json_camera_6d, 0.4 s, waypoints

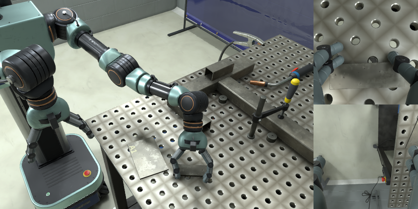R -241 99 666, 0 72 69, 83 -39 40, 126, tips 0 -75 146, 12 74 147, -12 74 147. L 111 225 840, -1 99 13, -99 -3 16, 70, tips 0 44 146, 12 -43 147, -12 -43 146. Camera 763, -1 -72 -69
{"right": {"position": [-0.241, 0.099, 0.666], "rotation": [-0.559, -0.571, 0.601, 0.829, -0.389, 0.401], "gripper": 0.126, "thumb": [0.000, -0.075, 0.146], "index": [0.012, 0.074, 0.147], "middle": [-0.012, 0.074, 0.147]}, "left": {"position": [0.111, 0.225, 0.840], "rotation": [-0.164, 0.131, -0.978, -0.986, -0.032, 0.162], "gripper": 0.070, "thumb": [0.000, 0.044, 0.146], "index": [0.012, -0.043, 0.147], "middle": [-0.012, -0.043, 0.146]}}

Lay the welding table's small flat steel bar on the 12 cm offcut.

{"right": {"position": [-0.241, 0.099, 0.666], "rotation": [-0.559, -0.572, 0.600, 0.829, -0.388, 0.402], "gripper": 0.126, "thumb": [0.000, -0.075, 0.146], "index": [0.012, 0.074, 0.147], "middle": [-0.012, 0.074, 0.147]}, "left": {"position": [0.113, 0.209, 0.859], "rotation": [-0.167, 0.257, -0.952, -0.986, -0.044, 0.162], "gripper": 0.070, "thumb": [0.000, 0.044, 0.146], "index": [0.012, -0.043, 0.147], "middle": [-0.012, -0.042, 0.146]}}
